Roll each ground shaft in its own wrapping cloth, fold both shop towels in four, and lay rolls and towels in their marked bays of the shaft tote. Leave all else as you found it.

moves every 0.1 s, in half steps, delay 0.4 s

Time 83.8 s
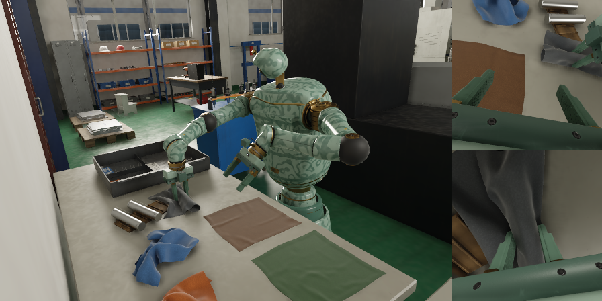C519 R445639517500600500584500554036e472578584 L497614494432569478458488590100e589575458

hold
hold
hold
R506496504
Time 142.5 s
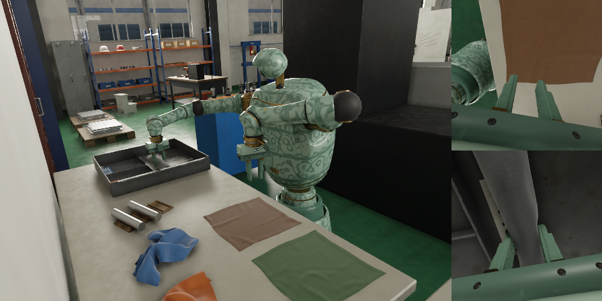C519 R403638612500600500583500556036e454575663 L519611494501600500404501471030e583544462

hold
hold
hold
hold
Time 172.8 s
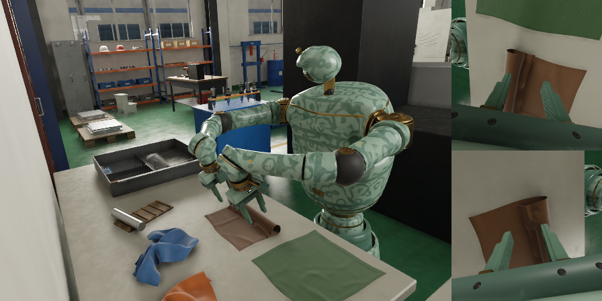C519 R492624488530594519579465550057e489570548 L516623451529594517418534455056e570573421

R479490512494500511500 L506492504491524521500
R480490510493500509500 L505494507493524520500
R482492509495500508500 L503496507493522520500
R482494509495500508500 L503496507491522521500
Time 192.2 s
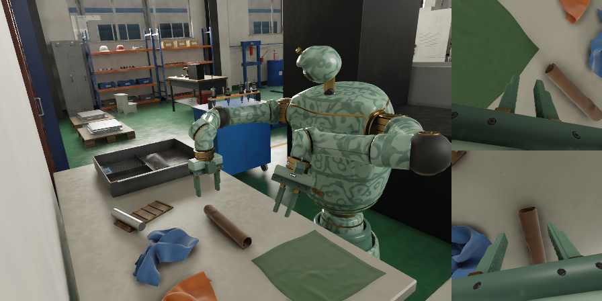C519 R477618482500600500584500554064e487566555 L533613436463589473413478545024e605559400

R523504465 L535496495520474490500
R520504469 L531496497520474490500
R517504472 L527498498517474489500
R514506475 L525500497513472491500
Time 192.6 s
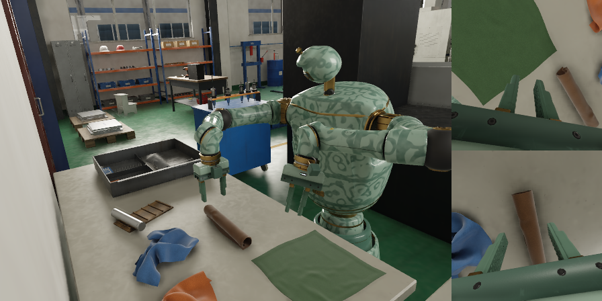C519 R482619475500600500584500554064e490567547 L541612434474594479405479525024e611556399

R515508477 L523500498512470491500
R514508480 L523500498509470490500
R514508480 L523500498509470490500
R510510481 L519500499509470490500
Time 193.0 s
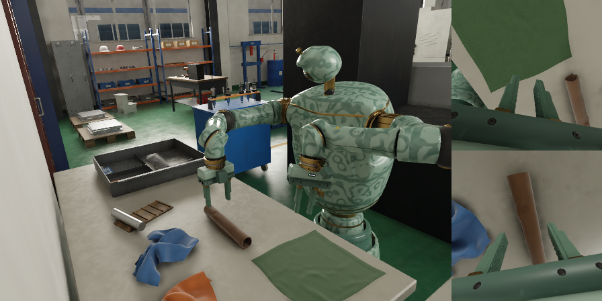C519 R486620468500600500584500554064e493567541 L547611433484598488401484504024e616555398

R511510483 L517500500509472490500
R509510486 L513500501509474490500
R508508488 L511498500508478493500
R505506492 L509498501505484496500
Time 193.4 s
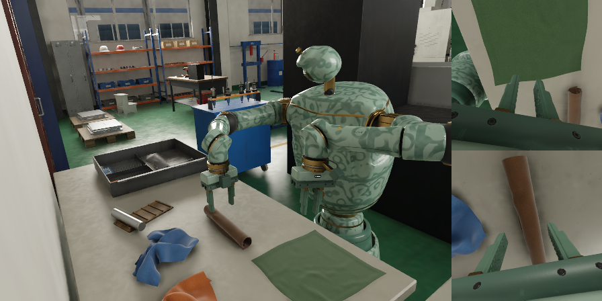C519 R489622463500600500584500554064e495569536 L552611432492599493402491481024e618554398

R504504494 L507498502503488497500
hold
L501498502502498499500
R501500502
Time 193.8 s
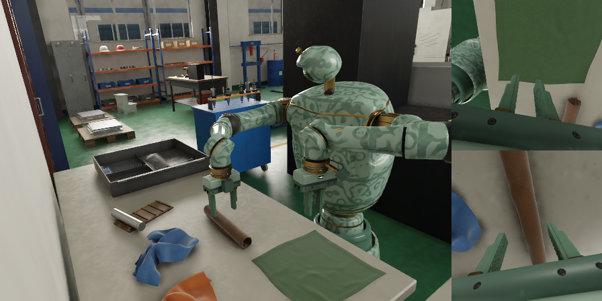C519 R490624460500600500584500554064e497570533 L554612432499600498407498464024e619553399

hold
hold
R500506500
R503514501
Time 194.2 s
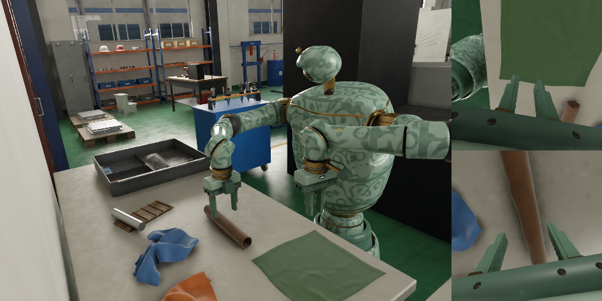C519 R491625460500600500584500554064e498570532 L555611432500600499408500460024e619552399

R503524501500502500500 L500500500
R501532502
R503538501
R503538503
R503536503
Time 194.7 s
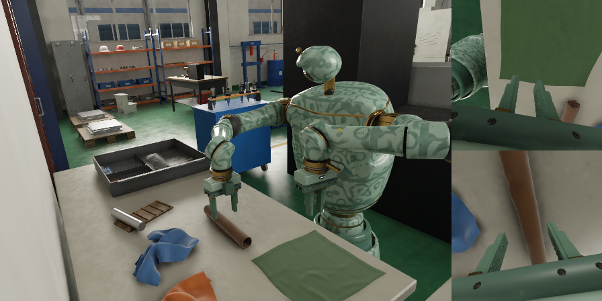C519 R491626460500600500584500554064e498571532 L555611432500600500408500460024e619552399

R503530503
R503524501
R503516501
R500506500
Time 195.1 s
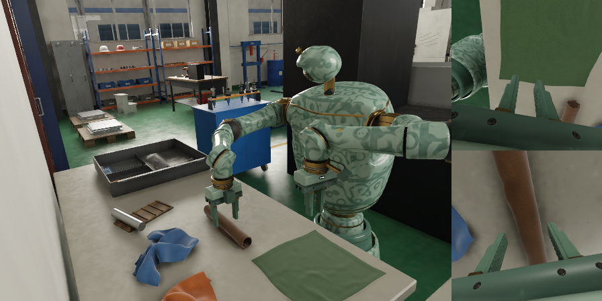C519 R491634460500600500585500553064e498576532 L555612432500600500408500460024e619552399

hold
hold
R501500502
R501500502498500501482
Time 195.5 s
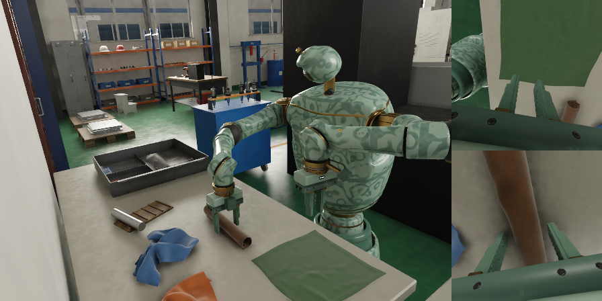C519 R492639460500600500585500553064e499579532 L555612432500600500408500460024e619552399

hold
hold
hold
hold
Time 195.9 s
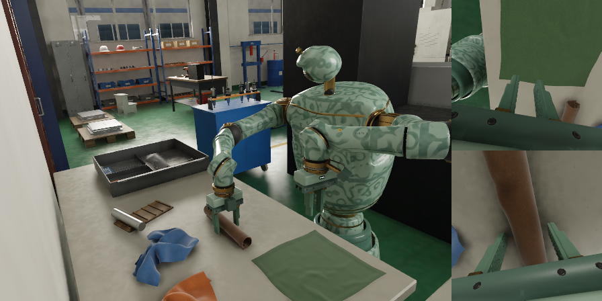C519 R491640460500600500585500553064e499579532 L555612432500600500408500460024e619552399

hold
R502498499500500500460
R502498499500500500460
R501498502500500500463
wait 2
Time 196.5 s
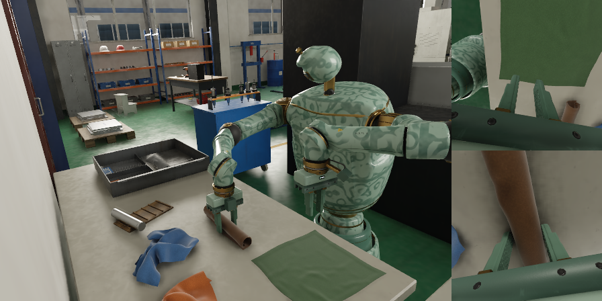C519 R491640460500600499585500553046e498580533 L555612432500600500408500460024e619552399

hold
R501482497
R501464497
R500442500502498499500
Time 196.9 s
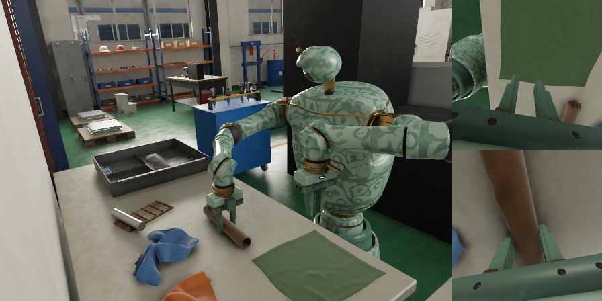C519 R492640460500600499585500553037e498579533 L555612432500600500408500460024e619552399

R498426507
R493416522
R487414539
R482420554
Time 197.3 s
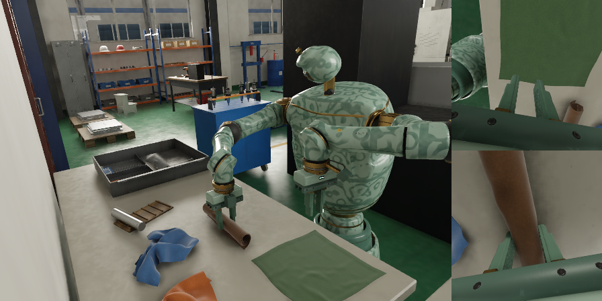C519 R492635460500600500585500553037e498578532 L555612432500600500408500460024e619552399

R479432562
R478454564
R480472565
R478482566
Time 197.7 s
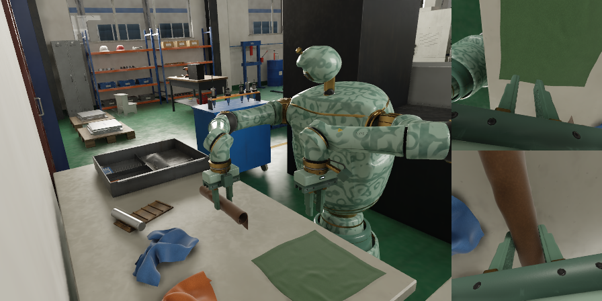C519 R489619465500600500584500554037e495568536 L555612432500600500408500460024e619552399

R477486569
R475488574
R473488579
R471488582e487504578
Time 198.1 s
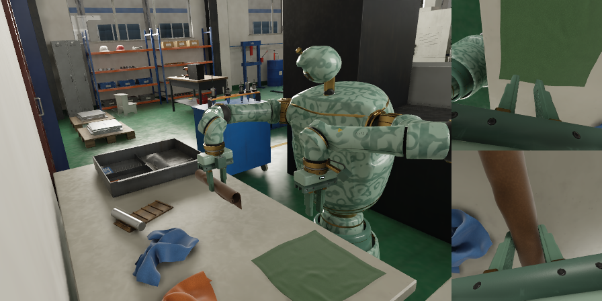C519 R485611479500600500584500554037e489562549 L555612432500600500408500460024e619552398

R470490584e491504576
R470492584e496500579
R471490586e501494581
R472490588
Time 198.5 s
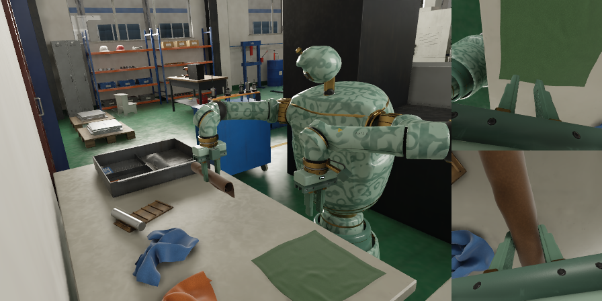C519 R479609494500600500584500554037e485561564 L555612432500600500408500460024e619552398

R470490589
R470492589
R470494589
R472494588
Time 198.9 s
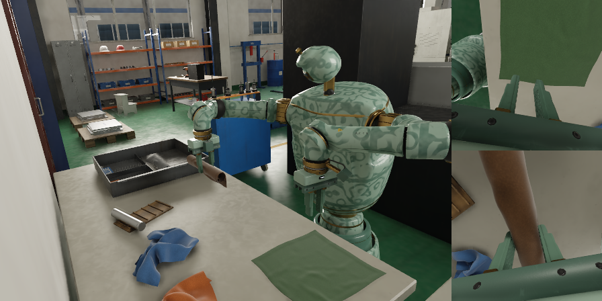C519 R473607512500600500584500554037e484562581 L555611432500600500408500460024e619552398

R472494588
R474496587
R475496585
R477496584
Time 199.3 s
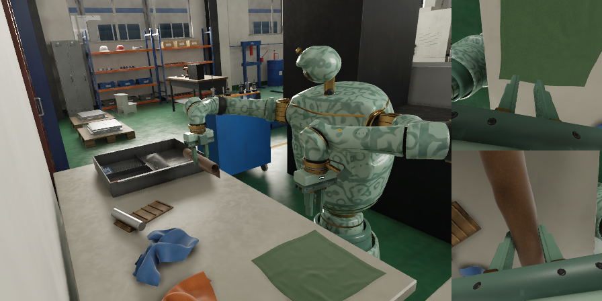C519 R467607531501600500584500554037e487561598 L555612432500600500408500460024e619552398

R478498583500500500500
R480498583
R483496584
R486496585
